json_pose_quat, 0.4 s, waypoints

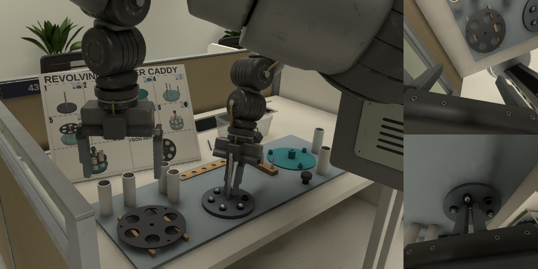R 452 -35 788, -12 32 -94, -94 -34 0, 11. L 451 270 955, 0 0 -100, -71 -71 0, 110. Base. Camera -41 581 1268, 64 -66 -39, -71 -70 3
{"right": {"position": [0.452, -0.035, 0.788], "rotation": [0.099, -0.805, 0.567, 0.143], "gripper": 0.011}, "left": {"position": [0.451, 0.270, 0.955], "rotation": [0.002, 0.924, -0.382, -0.001], "gripper": 0.110}, "base": [0.000, 0.000, 0.000]}

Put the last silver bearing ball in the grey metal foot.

{"right": {"position": [0.445, -0.039, 0.804], "rotation": [0.077, -0.755, 0.641, 0.113], "gripper": 0.009}, "left": {"position": [0.450, 0.270, 0.955]}, "base": [0.000, 0.000, -0.001]}
